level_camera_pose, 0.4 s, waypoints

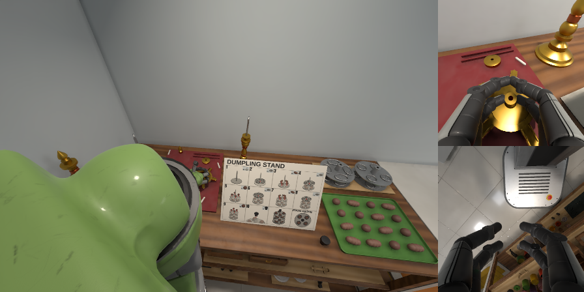R 237 850 -116, 0 100 0, -64 0 77, 29, tips 18 -23 147, 18 23 146, -18 23 146, -18 -23 147. L -81 738 596, 38 57 73, 89 0 -46, 0, tips 19 3 146, 18 -6 146, -18 -16 145, -18 15 146. Base. Head 50 42. Camera 1592, 0 67 74, 100 0 0
R559712221500600500436500577029t500500500i500500500m500500500r500500500 L480684399538557573589500454000t500500500i500500500m500500500r500500500 B500500500 E500500

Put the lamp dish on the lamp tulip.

R559713221500600500436500577029 L485651406555558560574500433000t500472481i500538471m500539475r500459474
